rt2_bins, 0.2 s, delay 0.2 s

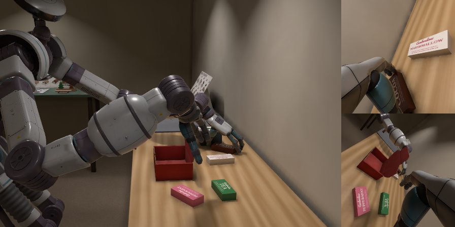R 717 -489 203, 39 -1 -92, 28 95 11, 119, tips 21 -21 147, 30 138 149, 6 138 150. L 942 24 23, 21 27 -94, -80 60 0, 119, tips 21 22 147, 30 -138 149, 6 -138 150. Base. Camera 499 -1501 566, 11 97 -23, 99 -12 0

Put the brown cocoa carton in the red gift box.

0 123 135 115 124 128 157 0 128 128 128 128 128 128 128 128 128 128 128 128 128 128 128 0 128 128 128 128 128 128 128 128 128 128 128 128
